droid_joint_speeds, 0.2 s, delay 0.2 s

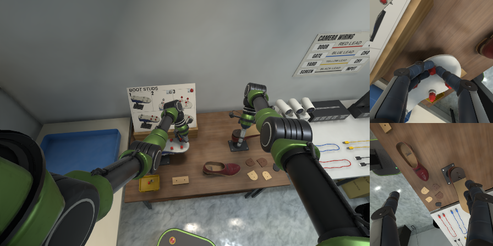R joints -9 62 12 6 -114 10, 673 -117 1089, 0 0 -100, 100 0 0, 126, tips 0 -75 146, 12 74 147, -12 74 147. L joints 2 34 46 29 -99 55, 625 198 963, 5 6 -100, -52 -85 -8, 6, tips 0 16 145, 12 -4 145, -12 -10 146. Torso joints 844. Base. Camera 108 20 1841, 58 17 -80, 28 -96 0

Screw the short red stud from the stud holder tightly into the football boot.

[0.00, 0.00, 0.00, 0.00, 0.00, 0.00, 0.00, 0.000, 0.000, 0.000, 0.000, 0.000, 0.000, 0.000, 0.000, 0.000, -0.19, 0.24, -0.47, -1.14, 0.02, -1.91, 1.00, 0.000, 0.000, 0.000, 0.000, 0.000, 0.000, 0.000, 0.000, 0.000, 0.000, 0.000, 0.000, 0.00]
